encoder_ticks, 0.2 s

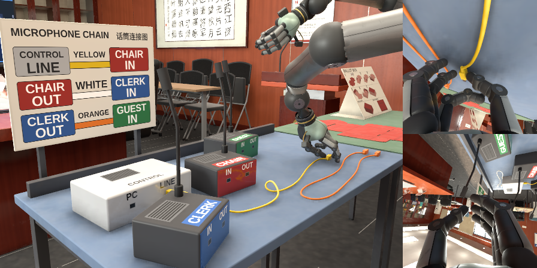R joints 115 47 -101 105 -45 -5 9, 691 -111 1157, 66 45 -60, -69 68 -25, 4, tips 0 -12 145, 23 10 147, 0 10 147, -23 10 147. L joints 79 8 -103 75 -57 22 -30, 462 -111 796, -33 -43 -84, 94 -22 -26, 17, tips 0 2 142, 23 -49 146, 0 -33 147, -23 19 112. Torso joints 706. Base. Camera 305 1112 1135, 44 -87 -22, -89 -45 0
3353,2586,902,3241,1538,1986,2147,4,0,-12,145,23,10,147,0,10,147,-23,10,147,2950,2139,880,2900,1401,2297,1708,17,0,2,142,23,-49,146,0,-33,147,-23,19,112,706,0,0,2048

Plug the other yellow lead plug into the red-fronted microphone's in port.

3353,2586,902,3241,1537,1987,2147,4,0,-12,145,23,10,147,0,10,147,-23,10,147,2947,2138,878,2899,1401,2295,1707,9,0,4,141,23,-49,146,0,-22,147,-23,19,112,706,0,0,2048
